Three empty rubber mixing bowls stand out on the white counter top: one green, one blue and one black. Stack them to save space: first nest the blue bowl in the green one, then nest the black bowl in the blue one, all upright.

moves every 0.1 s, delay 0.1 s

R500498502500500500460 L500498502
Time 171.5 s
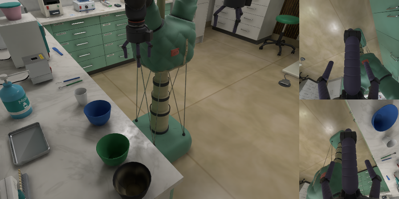C538 R486595442502600502420503440102e465473504 L583570470501600501420501441102e588476552

R495502501499502500460
R488507500498506500460
R475516499496509501500
R462525499495512501500
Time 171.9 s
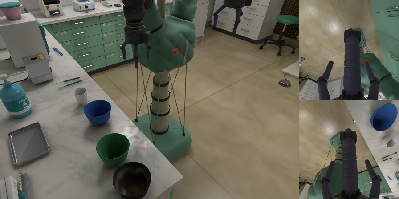C538 R482598442502600500417502445098e464474503 L583570470501600501420502441102e588476552

R452533498494514501460
R447537497494515501471
R446541497493516502500
R448544497493516502500
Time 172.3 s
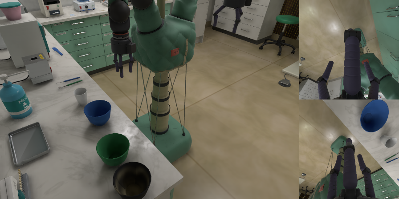C538 R464611440500600494408498460055e459479498 L583570470501600501420501441102e588476552

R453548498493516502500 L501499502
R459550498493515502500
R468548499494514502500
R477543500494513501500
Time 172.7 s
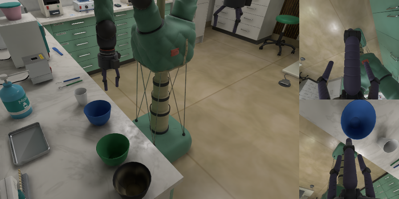C538 R449628439497599487403494478055e453491491 L583570470501600501420502441102e588476552

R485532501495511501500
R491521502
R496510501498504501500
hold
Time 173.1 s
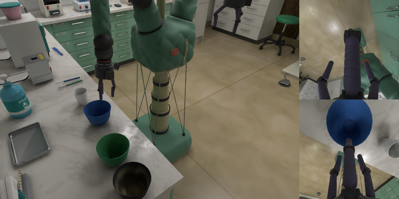C538 R445638439495598483401493488055e452500490 L583570470501600501420502441102e588476552

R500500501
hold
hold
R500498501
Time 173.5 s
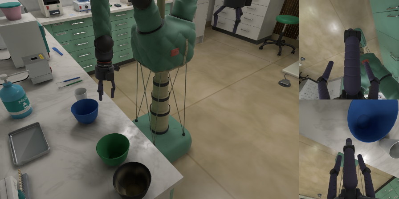C538 R445638439494598483401492489055e453500490 L583570470501600501420502441102e588476552

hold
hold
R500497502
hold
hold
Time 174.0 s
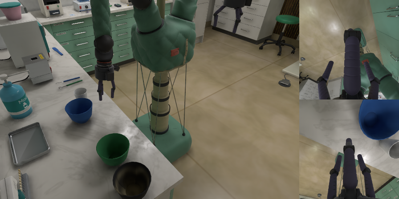C538 R445638439494598483401492489055e453500490 L583570470501600501420502441102e588476552

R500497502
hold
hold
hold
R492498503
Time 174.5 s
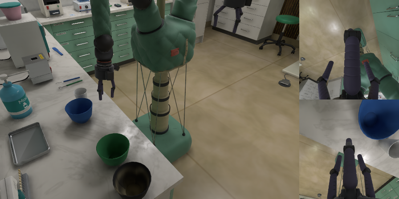C538 R445638439494598483401492489055e453500490 L583570470501600501420502441102e588476552

R481498505
R466498508
R456499510
R454498510
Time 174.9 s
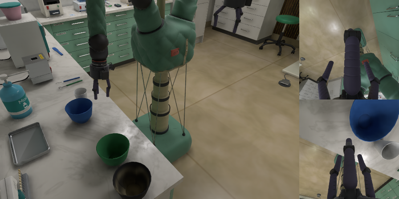C538 R435637441494598483401492488055e447499490 L583570470501600501420501441102e588476552

R459498509
R471497507
R482497505
R491497502
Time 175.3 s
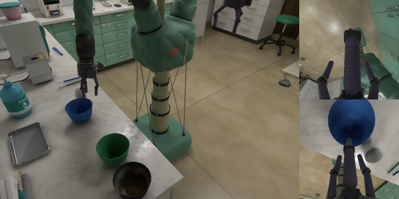C538 R424637443495598483401493488055e441498488 L583570470501600501420502441102e588476552

hold
hold
hold
hold
hold
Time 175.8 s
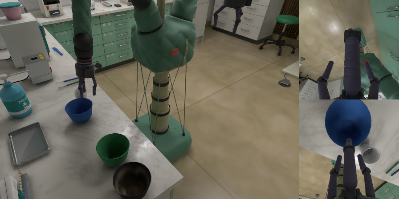C538 R422637443494598483401492489055e440498488 L583570470501600501420502441102e588476552

R500505501
R500511499
R500518499
R499519498
R499517499
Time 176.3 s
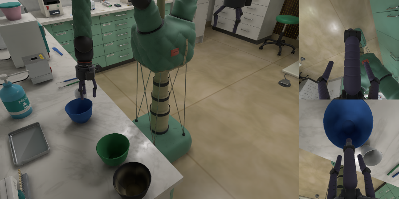C538 R422642443494598483401492488055e439503486 L583570470501600501420502441102e588476552

R500512499
R500506500
hold
hold
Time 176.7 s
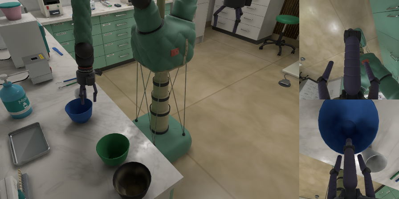C538 R422646442494598483401492488055e439506486 L583570470501600501420502441102e588476552

hold
R501498501500500500460
R501498501500500500460
R501499502500500500460
R500499502500500500460
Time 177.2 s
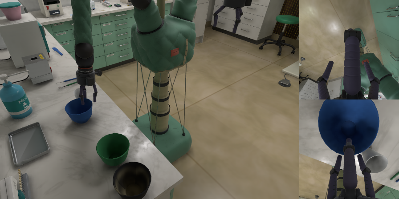C538 R422646442494598483401492488046e439506485 L583570470501600501420502441102e588476552

R500498502500500500462
hold
hold
hold
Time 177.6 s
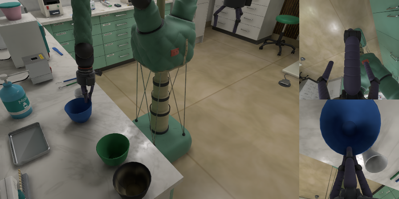C538 R422646442494598483401492488008e439506485 L583570470501600501420502441102e588476552

R501498501
R501492501
R501484501
R500470501
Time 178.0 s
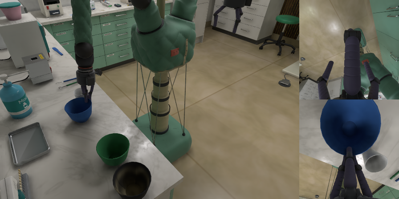C538 R422645442494598483401492488007e439504486 L583570470501600501420502441102e588476552

R501460501
R503449498
R508444492
R516446481
